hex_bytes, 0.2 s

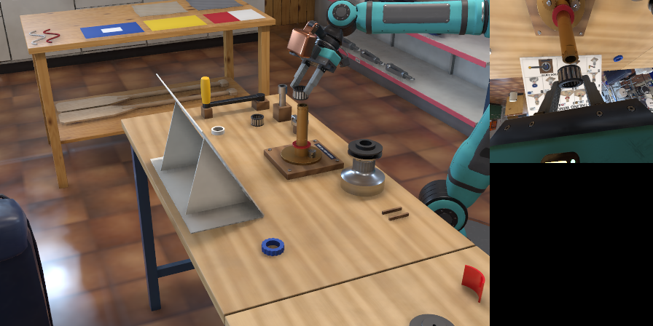R 147 596 1575, -52 74 -42, 63 0 -77, 43. Camera 1648, -1 47 88, 100 2 0

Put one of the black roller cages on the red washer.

84E832838800800800B3A
